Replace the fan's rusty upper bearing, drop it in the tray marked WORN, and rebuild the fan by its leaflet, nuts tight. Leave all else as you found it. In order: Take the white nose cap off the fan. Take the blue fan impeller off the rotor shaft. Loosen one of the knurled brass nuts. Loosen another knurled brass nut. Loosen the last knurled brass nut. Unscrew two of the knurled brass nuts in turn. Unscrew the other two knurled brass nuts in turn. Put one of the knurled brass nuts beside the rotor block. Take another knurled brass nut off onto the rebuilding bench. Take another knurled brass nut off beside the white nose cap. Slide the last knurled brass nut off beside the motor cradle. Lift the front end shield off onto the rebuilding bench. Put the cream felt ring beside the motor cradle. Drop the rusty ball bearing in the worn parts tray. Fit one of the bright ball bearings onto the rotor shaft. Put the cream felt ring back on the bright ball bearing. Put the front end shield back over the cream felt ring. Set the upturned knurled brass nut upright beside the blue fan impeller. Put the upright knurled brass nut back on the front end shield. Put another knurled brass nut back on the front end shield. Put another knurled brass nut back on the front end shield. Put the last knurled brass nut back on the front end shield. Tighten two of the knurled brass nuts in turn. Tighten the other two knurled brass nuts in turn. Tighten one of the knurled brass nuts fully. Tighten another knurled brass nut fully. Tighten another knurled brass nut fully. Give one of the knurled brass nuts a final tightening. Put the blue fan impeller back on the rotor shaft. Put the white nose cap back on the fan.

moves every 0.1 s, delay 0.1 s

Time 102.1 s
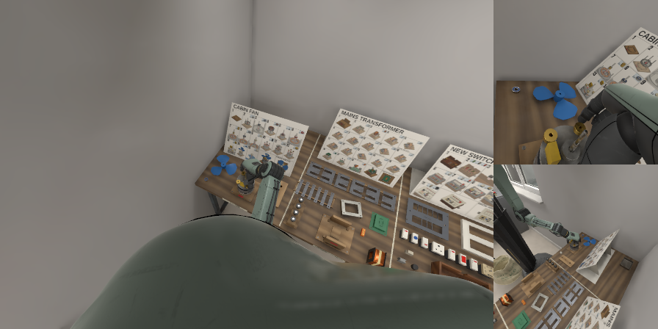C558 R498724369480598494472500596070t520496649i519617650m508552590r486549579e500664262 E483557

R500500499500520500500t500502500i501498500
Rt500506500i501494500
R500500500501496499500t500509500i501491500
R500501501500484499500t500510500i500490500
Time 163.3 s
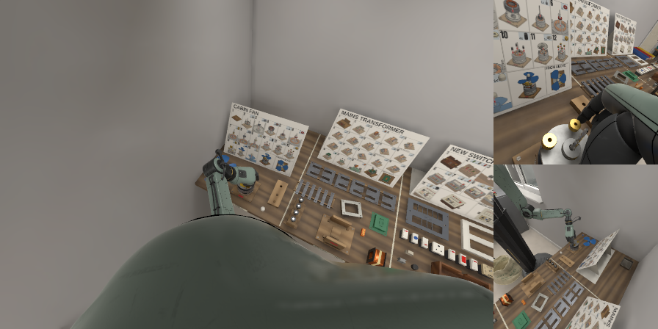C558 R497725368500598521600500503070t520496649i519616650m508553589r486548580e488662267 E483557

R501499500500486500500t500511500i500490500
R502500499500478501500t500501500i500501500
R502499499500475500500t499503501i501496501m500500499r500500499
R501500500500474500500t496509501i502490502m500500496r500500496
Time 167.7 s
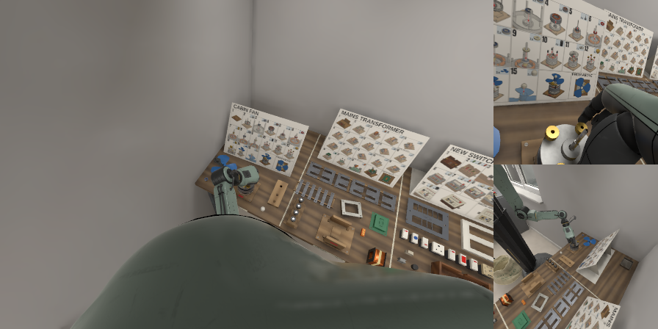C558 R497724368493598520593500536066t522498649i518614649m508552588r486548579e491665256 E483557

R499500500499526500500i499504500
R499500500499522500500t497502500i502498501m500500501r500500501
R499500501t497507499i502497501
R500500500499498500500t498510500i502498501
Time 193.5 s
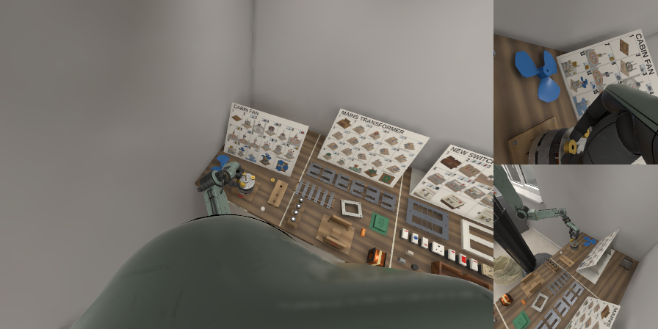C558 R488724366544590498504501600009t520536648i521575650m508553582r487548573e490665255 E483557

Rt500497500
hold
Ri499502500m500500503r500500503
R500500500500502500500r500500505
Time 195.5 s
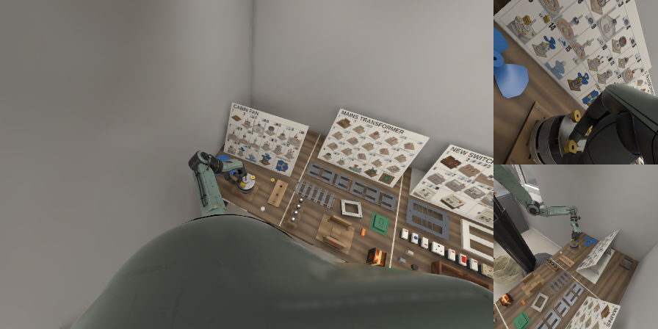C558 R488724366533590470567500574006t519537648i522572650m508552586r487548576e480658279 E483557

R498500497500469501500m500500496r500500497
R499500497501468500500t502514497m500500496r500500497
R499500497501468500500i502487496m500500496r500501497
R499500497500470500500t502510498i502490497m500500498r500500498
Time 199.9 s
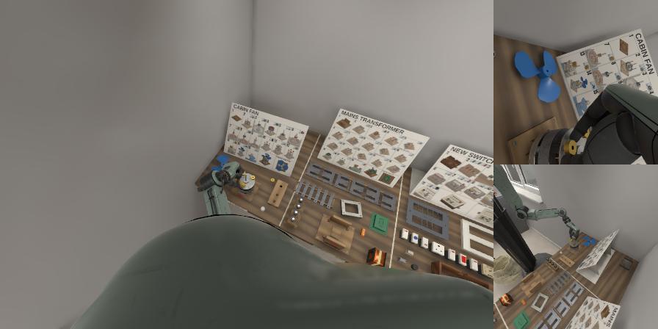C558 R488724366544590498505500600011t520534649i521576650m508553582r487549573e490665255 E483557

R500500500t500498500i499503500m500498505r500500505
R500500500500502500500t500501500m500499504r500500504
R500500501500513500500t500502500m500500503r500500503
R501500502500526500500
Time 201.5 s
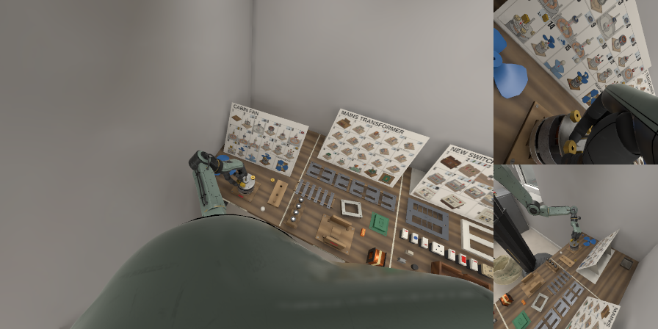C558 R488724366531590469570500571007t520537648i521573650m508552588r487549578e480657280 E483557

R499500499500486500500i502488496m500500496r500500497
R498500498500474501500m500500496r500500497
R498500497501469501500m500500496r500500497
R499500497501468500500m500500496r500501497
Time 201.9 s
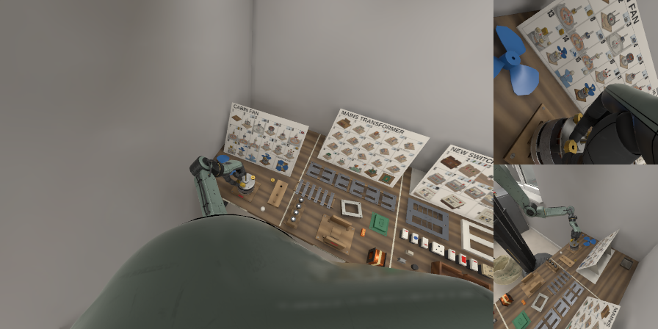C558 R488724366538590478549501587006t519537648i521573650m508553583r487549574e483660272 E483557

R499500497501468500500m500500496r500501497
R499500498500470500500t501509498i501491498m500500498r500500498
R500500499500482500500t500503499i500497499m500500501r500499501
R500500499501494501500t500499500i500500499
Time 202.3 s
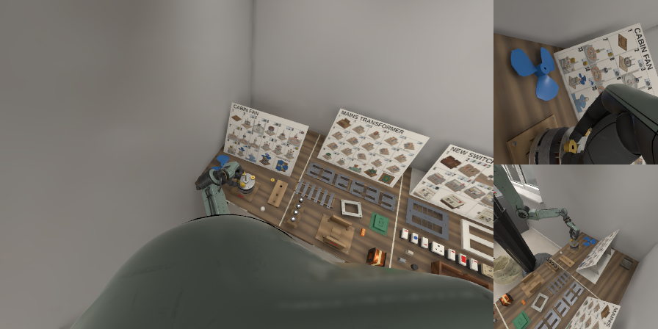C558 R488724366544589496507501600006t520538648i521573650m508553579r487549570e489665257 E483557

R500500500i500500499m500500502
Rt500499500i500501500r500500501
Rt500499500m500500501
Rt500497500i500502500
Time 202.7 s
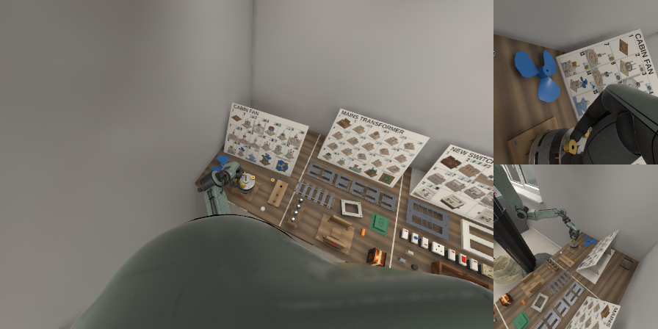C558 R488724366544590498504500600009t520536648i521575650m509553581r487548572e490665254 E483557

Ri500502500
hold
Ri500502500m500500502r500500502
R500500500500502500500i499502500m500500503r500500504
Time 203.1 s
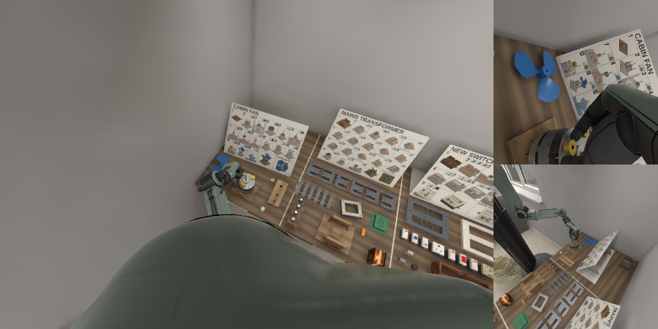C558 R488724366544590498505500600013t520533648i521577650m509553582r487548573e490665254 E483557

R500500501500513500500i499502500m499501504r500500505
R500500502500525500500m499500503r500500504
R500500503499531500500i500501500m500500503r500500503
R501500504499533500500m500500503
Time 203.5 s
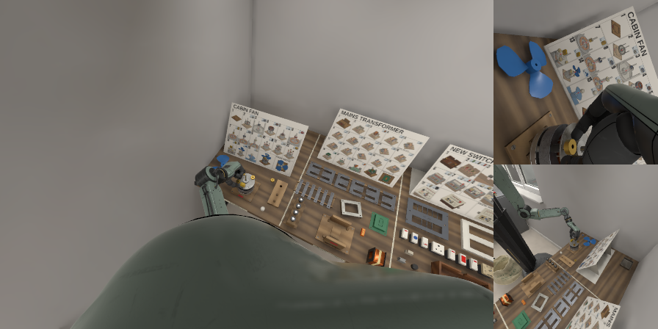C558 R488724366541590487530500596014t520533648i520579650m508553586r487548578e488664260 E483557

R501500503499533499500
R502499502500530499500m500500503r500500501
R501498501500518500500t500503500i500496500
R501499499499506500500
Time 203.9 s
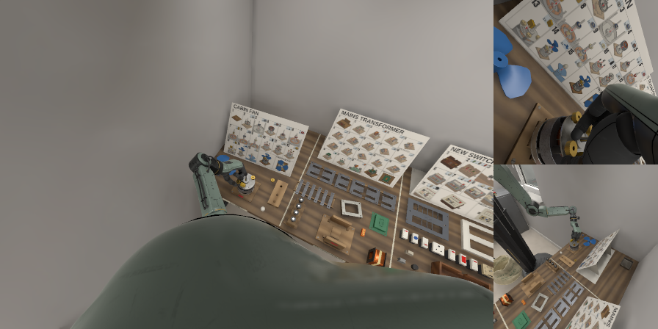C558 R488724366532590471568500573014t520533648i521579650m508553589r487548579e481659277 E483557

Rt500503501
Rt500503500i501496500
Rt500503500
Rt500505500i501496500
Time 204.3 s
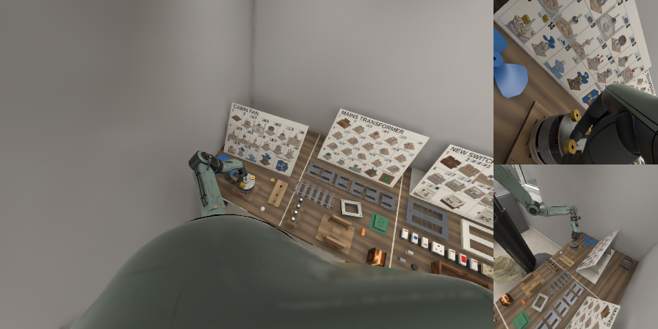C558 R488724366531590469570500572009t520536649i521575650m508553590r487548580e480658279 E483557

Rt500503499i500498499m500500499
Rt501508498i501494498m500500497r500500497
Rt501512496i501489496m500499496r500500496
R500500500500499500500m500500496
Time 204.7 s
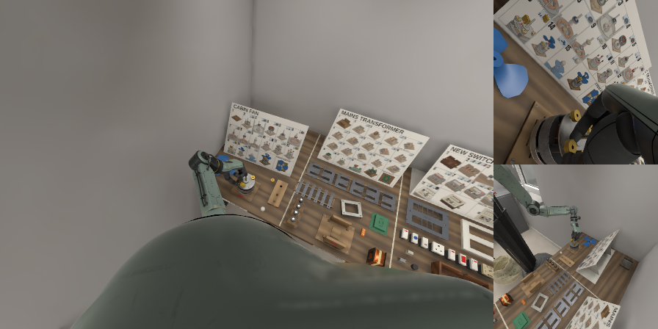C558 R488724366531590469570500572007t520538648i521574650m508553588r487548578e480658279 E483557

R500501500500489500500t501512497i501489497m500500496r500500496
R499500499500479500500m500500496
R499500498501474500500t503512497m500500496r500500497
R499500498501473500500m500500496r500501497
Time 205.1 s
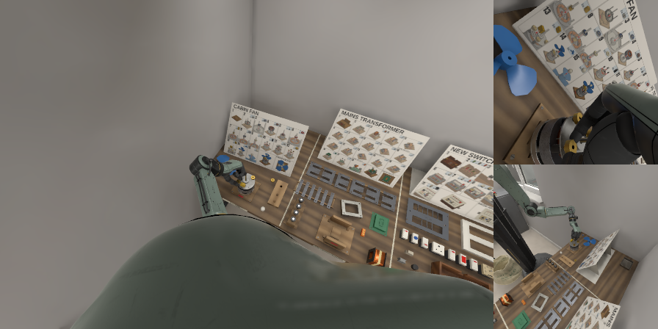C558 R488724366537590476553500585006t519538648i521573650m508553583r487548574e482660273 E483557

R499500498500473500500
R499500498500475500500m500500496r500501497
R500500499500485501500
R500499500500495501500t501512497m500500497r500501497
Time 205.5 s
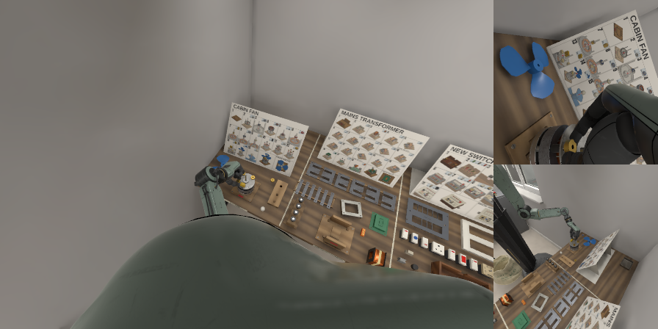C558 R488724366544590491518501598006t520538648i521573650m508553579r487550570e488664260 E483557

R500498500m500501498
R500497500
Rr500502499
hold
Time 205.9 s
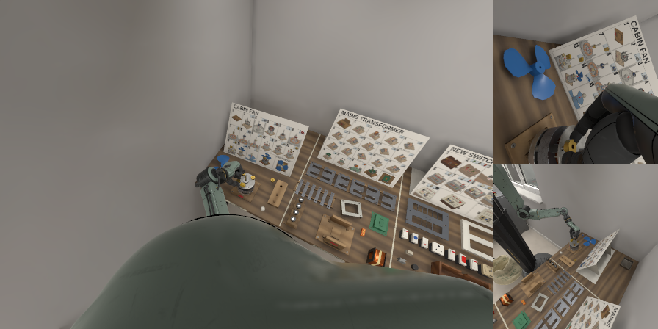C558 R488723366543590492516501599006t520538648i521574650m508554576r487550568e489664258 E483557

hold
R501485503
R504474509
R512484526
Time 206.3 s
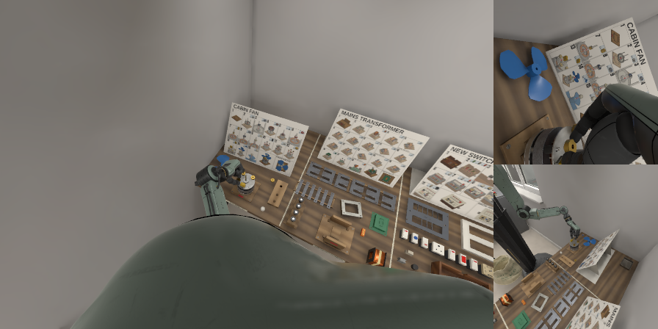C558 R488719367543590492517500599006t520538648i521574650m508554576r487552567e489664258 E483557

R521502542500499500500
R524513549
R522520548
R518524537
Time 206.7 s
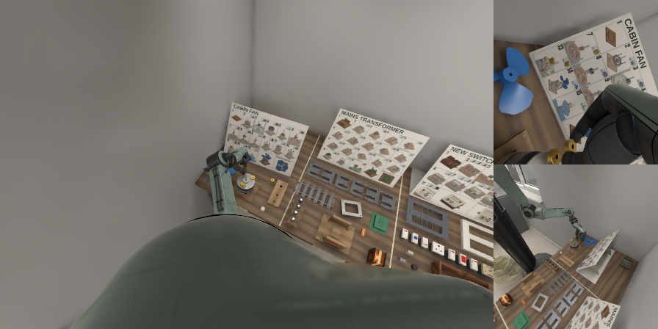C558 R497720385543590492516501599006t520538648i521574650m508554576r487552567e488661272 E483557

R512526525501499500500
R507527515
R505527510
R502529506
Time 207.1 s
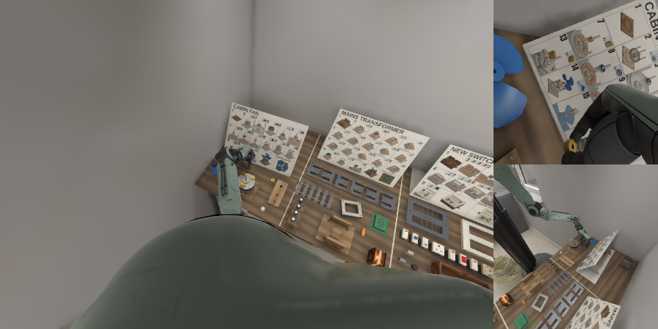C558 R502732395543590492516501599006t520538648i521574650m508554576r487552567e488655286 E483557

R501528503
R500521500
R499513499
hold
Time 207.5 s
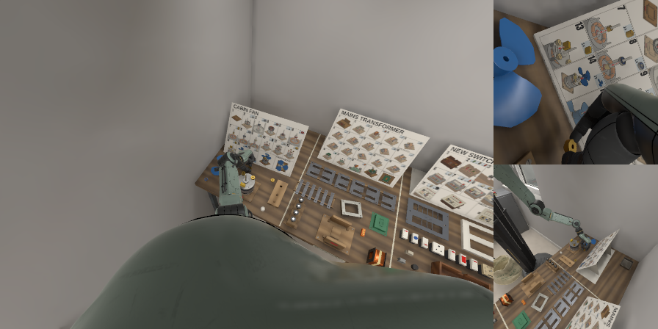C558 R503742396543590492515501599006t520538648i521574650m508554576r487552567e487652292 E483557

hold
R500500500
hold
R500502500
R500507500
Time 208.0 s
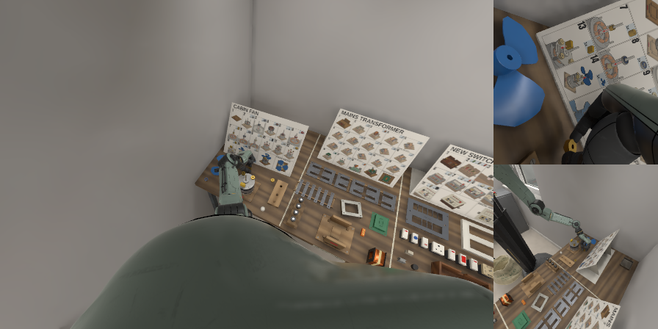C558 R503743396543590493515501599006t520538648i521574650m508554576r487552567e487651293 E483557

R500512500
R500509500
hold
hold
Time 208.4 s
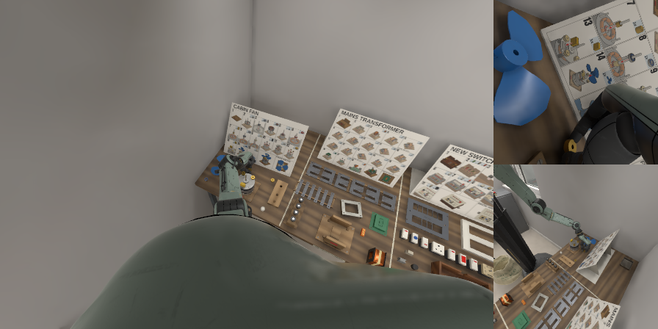C558 R503746397543590493515500599006t519538649i521573650m508554576r487552567e487650296 E483557

hold
Rt502509498i501492498
Rt500503499i500497499
Rt500499500i500501500
hold
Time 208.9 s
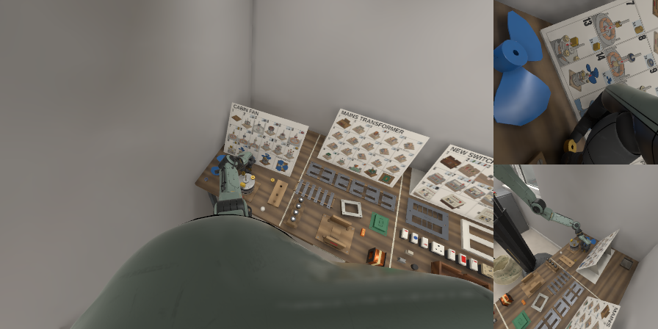C558 R503746397543590493515500599007t520538649i521573650m508554576r487552567e487650296 E483557

Ri500501500
Rt500500499i500502500
Rt500498499i499504500
Rt500495500i499507501m500499503r500498503
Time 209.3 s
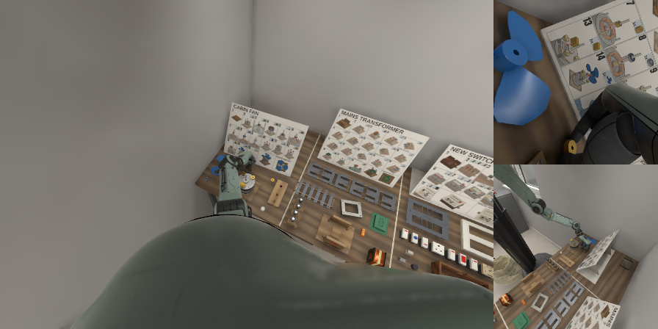C558 R503746397543590493515500599009t519536649i521574649m508554576r487552567e487650296 E483557

Rt500495500i499509501m500497505r500497507
R500501500t500497500i498510501m500499508r500497508
Ri499509501m500500505r500498508
Rt500501500m500500503r500499505
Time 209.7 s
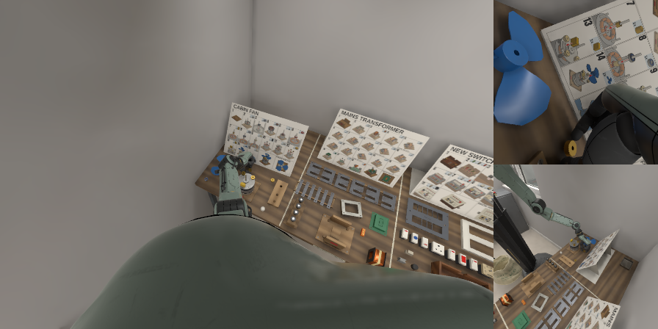C558 R503746397543590493515500599016t519531648i520580650m509551581r487549573e487650296 E483557

R500498500m499500503r500500504
R500487500
R500473500i500497500m500500503
R500463498i500495500m500500503
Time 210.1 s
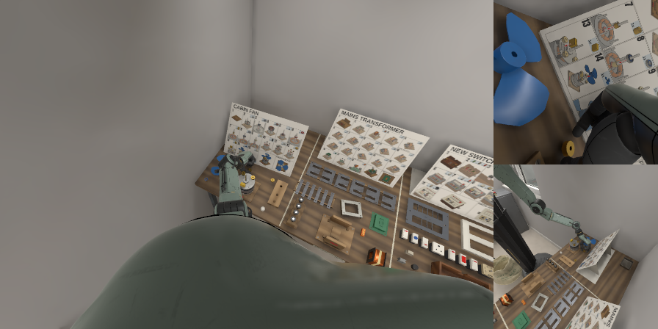C558 R503744396543590493515500599018t519532648i520586650m508552586r487548579e487651294 E483557

R499459496
R498460494500502500500m500501502
R495463490500507500500m500501502
R494471487501515501500i500499499
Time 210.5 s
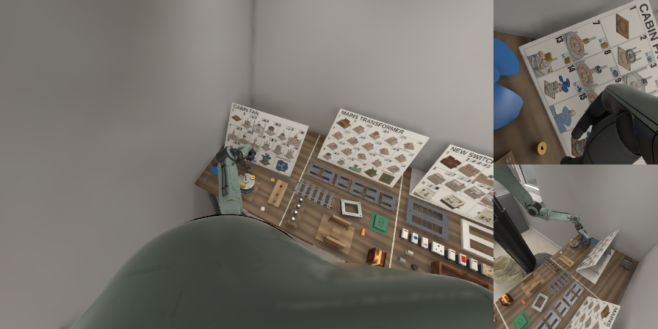C558 R502727395542590493516500599016t519532648i520582650m508552588r487549580e488656285 E483557

R495483488502523503500
R496491489502528504500i500499500
R495495489502530504500
R495498486503531504500t500499500i500501500
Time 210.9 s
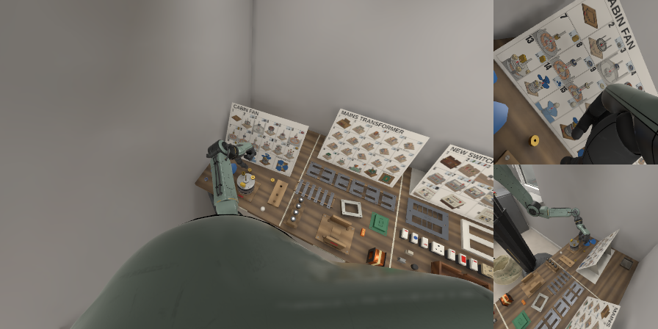C558 R500718389535592484545498589016t519532648i520581650m508552590r487549580e486656285 E483557

R494498484503531504500t501504500i501496499m500500499r500500499
R493498482502530504500t500501500i500499500m499500500r500499500
R494499483502528503500
R495502486501522502500r500500501
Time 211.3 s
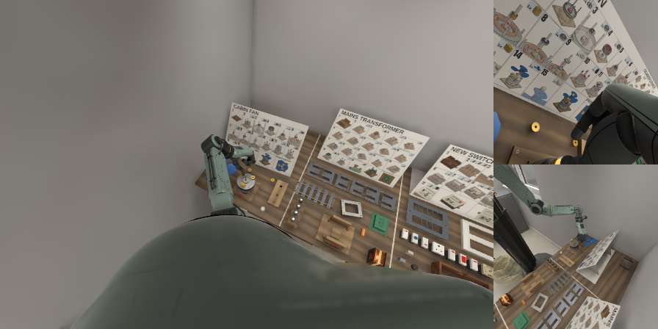C558 R496718382519595477580499560013t520534648i521579650m508552589r487548579e483653290 E483557

R497506493500512501500
R499508497m501500500
hold
hold
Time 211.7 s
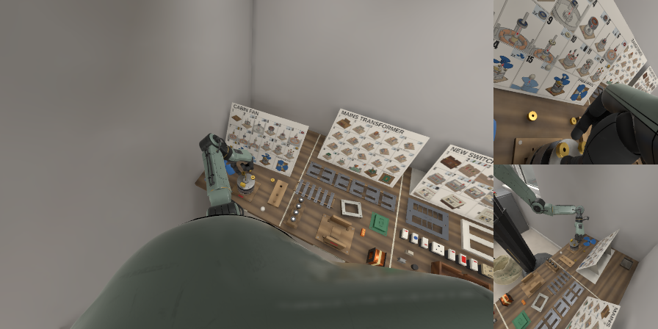C558 R495720378512596475591500542015t519533648i520580650m507552589r487548580e482651293 E483557

hold
hold
R500508501500501501500
R500515501t500501500i500498500
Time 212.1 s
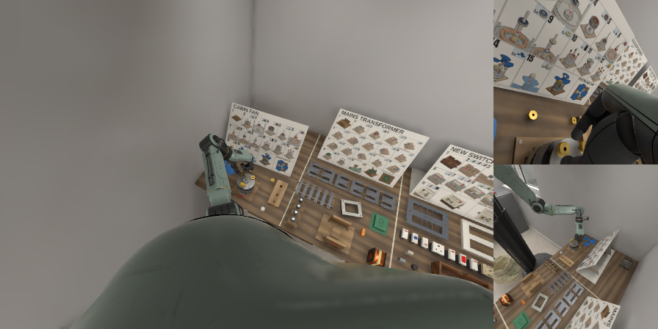C558 R495720378512596475591500542014t519533648i520580650m508552589r487548580e482651293 E483557

R500511500t500504500i501494500
hold
Rt500504500i501494500
Rt500500501i500495500
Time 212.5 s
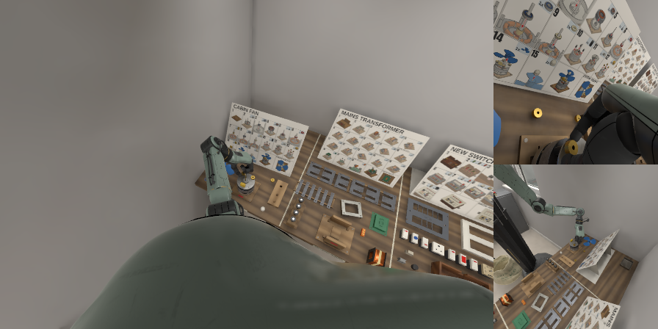C558 R495724378511596475591500541009t520536648i521575650m508552589r487548580e481650294 E483557

Rt500501500i500498499
Rt501505499i501493498m500500498r500500498
Rt501511496i502489496m500499496r500500496
R500500500500497500500t501512496i502488496
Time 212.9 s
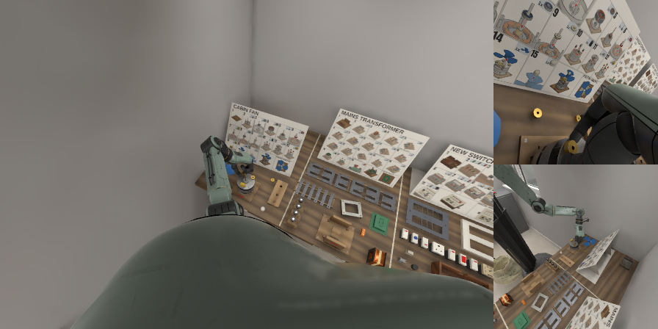C558 R495724378511596475591500541008t520536649i521573650m508552589r487548579e481650294 E483557

R499500500500486500500t501513496i502487496m500500496r500500496
R499500500500474500500m500500496r500500497
R499499499501469500500t501512497m500500496r500500497
R499499499501469500500m500500496r500500497
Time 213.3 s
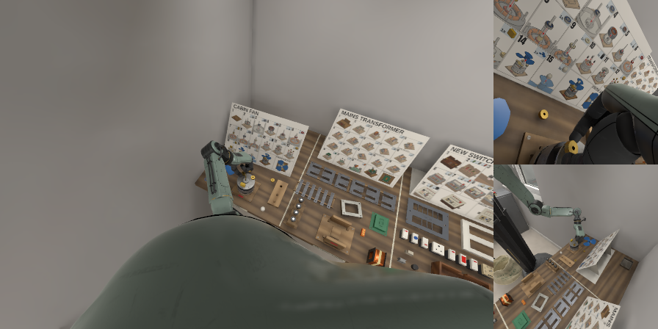C558 R495724378518596478577501564006t519537648i521572650m508552583r487549574e483654287 E483557

R499500499501468500500
R499500499500470500500m500500496r500501497
R500498499500482501500
R500497499t501513497m500501497r500501497
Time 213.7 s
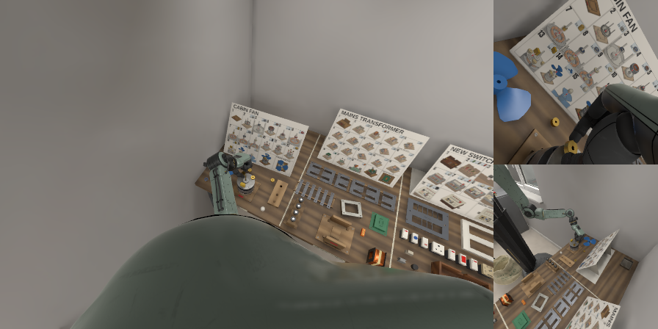C558 R494724378525596488542501591006t520537648i521572650m509552579r487549571e488661273 E483557

R500495500
R500494500501500500500t500512497m500501498r500501498
R500494500
hold
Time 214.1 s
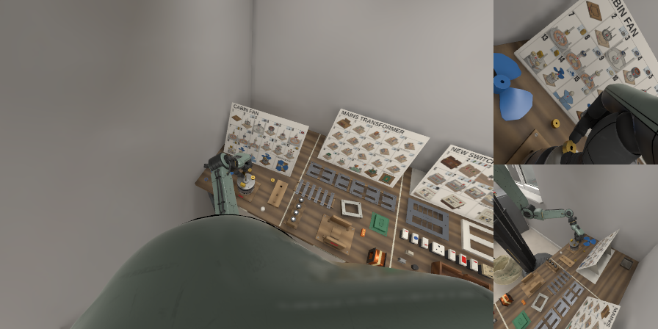C558 R495723378525596489540500592007t521537649i521572650m509553576r487550568e489662270 E483557

Rm500501500r500501499
Rt501506498i501494498
Rt500502499i500497499r500501500
Rt501503499i501496499
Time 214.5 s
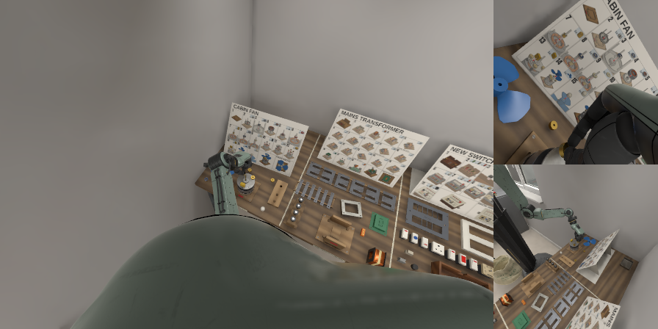C558 R495722379525596490540499592000t520545646i523565648m509554576r487551567e488661271 E483557

Rm500500501r500500501
R500502499t500498501i499503501m500499505r500498504
R500501499499503500500t499491502i498511502m500496507r500497508
R500501499499510500500t499488502i497515502m499499511r500499507
R500501500499518500500i498516502r500499507
